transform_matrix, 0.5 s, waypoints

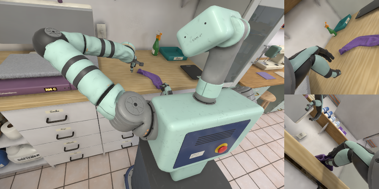R 444 -85 613, 94 7 -33, 33 3 94, 0, tips 13 30 106, 19 42 106, 3 42 106. L 509 110 728, 19 -9 -98, -88 43 -21, 38, tips 13 -14 104, 18 -64 105, 3 -65 106. Base. Camera -159 299 1133, 69 -29 -66, -28 -95 13
right matrix: -0.070 0.330 0.941 0.444 0.998 0.026 0.066 -0.085 -0.003 0.944 -0.331 0.613; gripper: 0.000; thumb: 0.013 0.030 0.106; index: 0.019 0.042 0.106; middle: 0.003 0.042 0.106
left matrix: -0.440 -0.878 0.188 0.509 -0.898 0.430 -0.094 0.110 0.001 -0.211 -0.978 0.728; gripper: 0.038; thumb: 0.013 -0.014 0.104; index: 0.018 -0.064 0.105; middle: 0.003 -0.065 0.106
base: 0.000 0.000 0.000

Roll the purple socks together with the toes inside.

right matrix: -0.078 0.640 0.764 0.466 0.997 0.048 0.061 -0.086 0.002 0.766 -0.642 0.632; thumb: 0.018 0.070 0.081; index: 0.014 0.016 0.090; middle: 0.004 0.028 0.097
left matrix: -0.440 -0.878 0.189 0.509 -0.898 0.430 -0.093 0.110 0.001 -0.211 -0.978 0.728
